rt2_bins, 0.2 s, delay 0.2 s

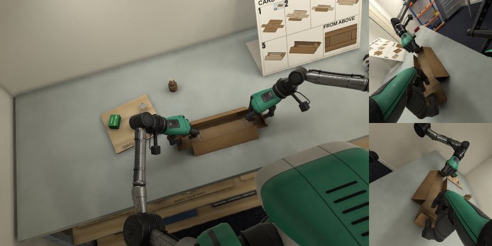R 480 -143 21, 0 10 -99, 14 99 10, 19, tips 17 23 107, 17 70 107, 6 43 74, -10 40 66, -21 39 60. L 520 136 20, -1 -9 -100, 14 99 -9, 19, tips 17 -22 107, 17 -70 107, 6 -43 74, -10 -40 66, -22 -39 59. Base. Camera -3 251 1082, 48 -12 -87, -39 -91 -10

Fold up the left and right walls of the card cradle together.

0 128 127 119 128 128 128 206 128 128 128 128 128 128 128 128 128 128 128 128 128 128 128 128 129 120 128 128 128 206 128 128 128 128 128 128 128 128 128 128 128 128 128 128 128 128 128 128
